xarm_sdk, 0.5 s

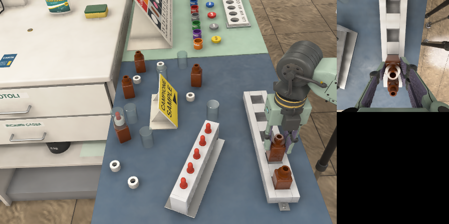R 469 153 88, 0 0 -100, -100 2 0, 35. Base. Camera 697 639 715, 5 -70 -71, -100 1 -8
arm.set_servo_cartesian([469.1, 153.2, 88.0, -179.9, 0.0, -90.9])
arm.set_gripper_position(246)
base.move(0.0, 0.0, 0.0)

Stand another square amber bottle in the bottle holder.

arm.set_servo_cartesian([470.1, 154.6, 79.0, -179.9, 0.0, -90.9])
arm.set_gripper_position(184)
